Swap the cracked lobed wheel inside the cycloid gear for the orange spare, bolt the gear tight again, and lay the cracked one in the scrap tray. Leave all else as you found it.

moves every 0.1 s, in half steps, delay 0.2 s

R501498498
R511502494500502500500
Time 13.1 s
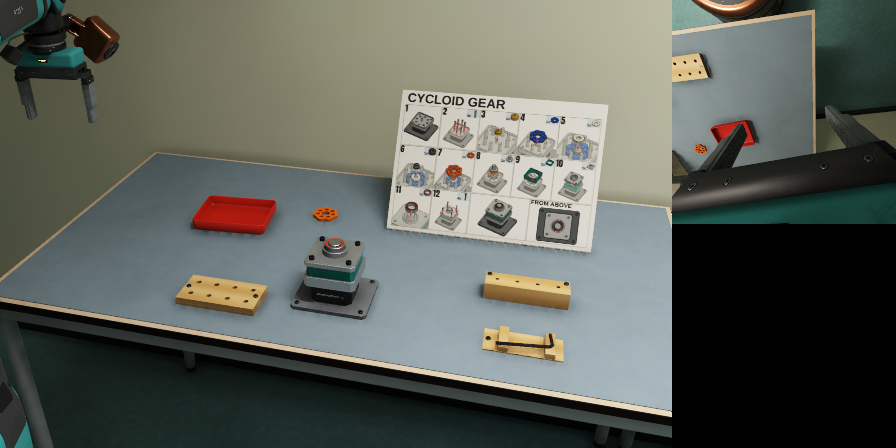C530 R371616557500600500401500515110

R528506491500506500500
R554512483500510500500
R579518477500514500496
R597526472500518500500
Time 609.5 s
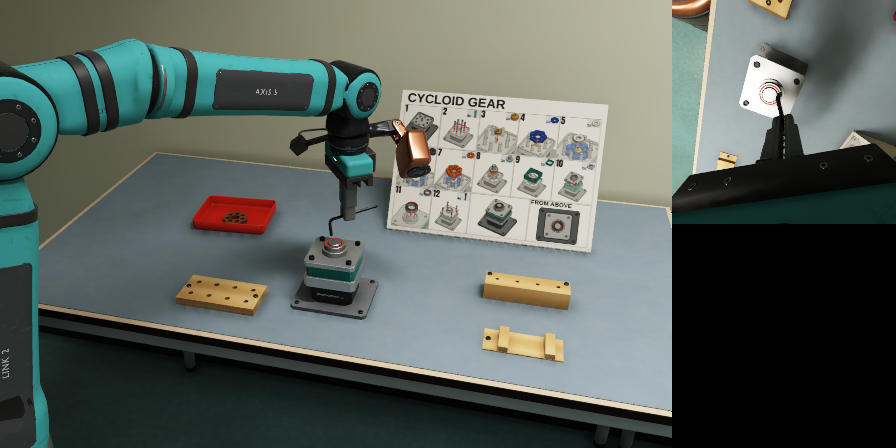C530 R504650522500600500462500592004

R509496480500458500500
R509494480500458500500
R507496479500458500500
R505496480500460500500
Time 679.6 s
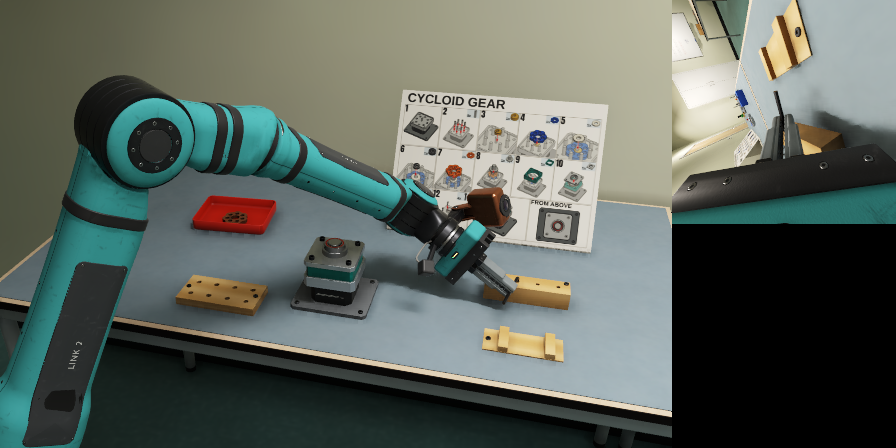C530 R576677503576550460456587524004

hold
hold
R497492497
R497488497
R497482497
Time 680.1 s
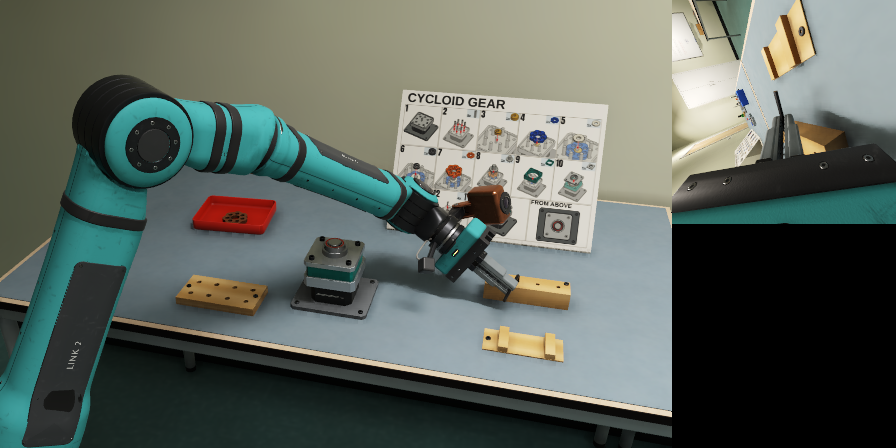C530 R576676503576550460456587524004

R499480497
R499478497
R499478497
R498478499
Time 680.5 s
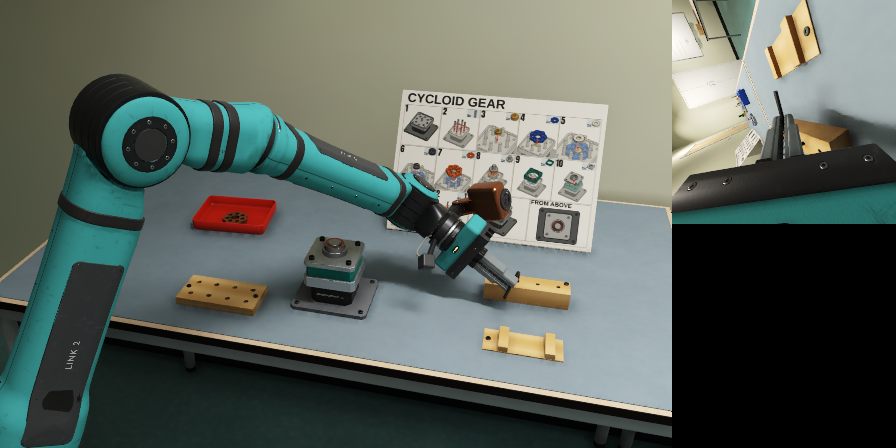C530 R576673503576550460456586524004

R498478499
R498480499
R498484499
hold
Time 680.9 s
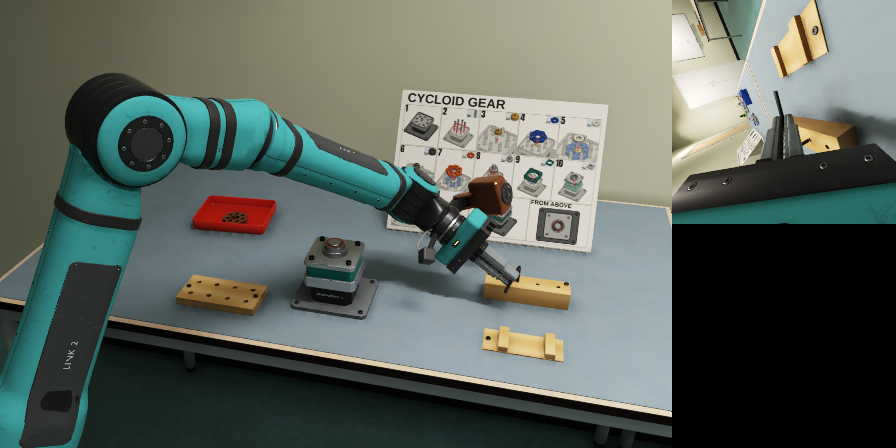C530 R576670503576550459456587524004

hold
hold
R499496497502504505500
R498494495505508509500
R497492492509514515500
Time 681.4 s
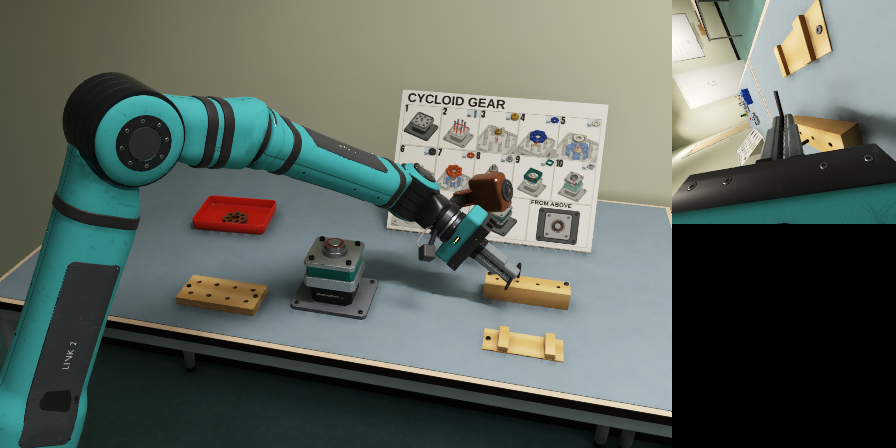C530 R576669503576550459456587524004

R496490489513518519500
R498490486515522525500
R498490481519526526500
R497492479522528528500
